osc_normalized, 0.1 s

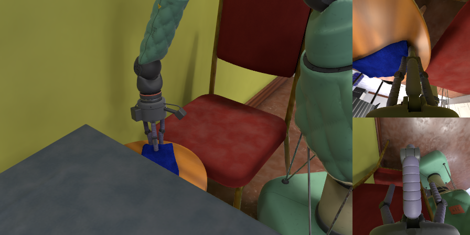R 548 23 676, 0 0 -100, 0 -100 0, 102. L 134 584 485, -20 0 -98, 98 -1 -20, 23. Camera -661 544 1118, 83 -3 -56, -8 -100 -6

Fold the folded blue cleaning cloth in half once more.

[0.000, 0.000, 0.000, 0.000, 0.000, 0.000, -1.00, -0.004, 0.001, -0.001, 0.000, 0.000, 0.000, 0.74]
